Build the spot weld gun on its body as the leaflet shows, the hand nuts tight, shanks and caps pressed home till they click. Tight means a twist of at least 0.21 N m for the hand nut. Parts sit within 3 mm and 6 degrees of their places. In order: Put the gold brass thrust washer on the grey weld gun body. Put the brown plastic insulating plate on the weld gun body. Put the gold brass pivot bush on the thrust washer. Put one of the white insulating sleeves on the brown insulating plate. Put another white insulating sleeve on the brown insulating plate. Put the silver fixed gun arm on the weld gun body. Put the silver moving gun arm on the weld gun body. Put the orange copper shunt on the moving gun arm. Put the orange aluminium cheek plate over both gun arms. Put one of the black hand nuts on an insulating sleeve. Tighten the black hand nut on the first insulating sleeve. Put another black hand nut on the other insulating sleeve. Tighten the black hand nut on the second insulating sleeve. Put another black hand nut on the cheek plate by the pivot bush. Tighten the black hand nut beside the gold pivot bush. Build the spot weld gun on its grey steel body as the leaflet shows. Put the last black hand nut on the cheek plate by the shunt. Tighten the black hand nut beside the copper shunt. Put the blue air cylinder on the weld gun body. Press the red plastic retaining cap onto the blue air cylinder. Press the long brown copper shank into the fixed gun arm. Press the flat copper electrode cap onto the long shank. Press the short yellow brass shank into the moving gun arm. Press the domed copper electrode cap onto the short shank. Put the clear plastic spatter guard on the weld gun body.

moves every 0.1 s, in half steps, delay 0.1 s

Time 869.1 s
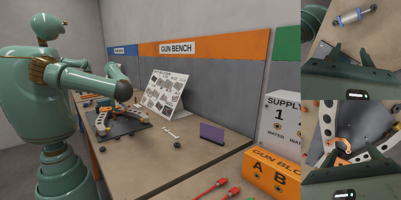C518 R447583485501600501473501404057e465542415 L375580579512599494557498582059e299516597

R583508424498530500500e486496409
R585506424498530500500e483494416
R585506422498530498500
R583506422500530498500
R581504424500530500500
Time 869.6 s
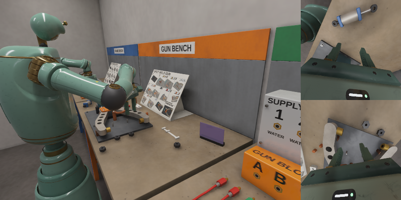C518 R468585466501600500449500414052e462541396 L375580579512599494557498582059e299516597

R579504425500528500500
R578506427498528498500
R578508427498530498500
R578508427500530500500
R581508426500530500500
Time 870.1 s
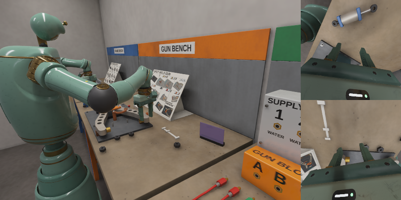C518 R491587445500600500426500433052e456537381 L375580579512599494557498582059e299516597

R581510424500530498500
R581510424500528498500
R581512424498526498500
R578518429498522498500
R571526436500516500500
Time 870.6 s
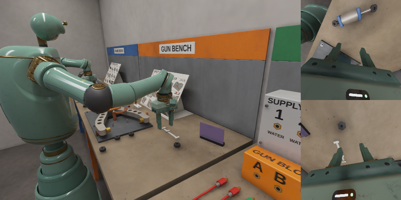C518 R514590425500600500412500453052e456537380 L375580579512599494557498582059e299516597

R550532455500508498500
R528536474498504498500
R512538490
R504536501
R500522502
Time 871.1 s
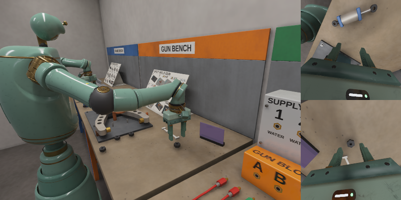C518 R521600418500600499410500457052e457541385 L375580579512599494557498582059e299516597

hold
hold
hold
R500500500
hold
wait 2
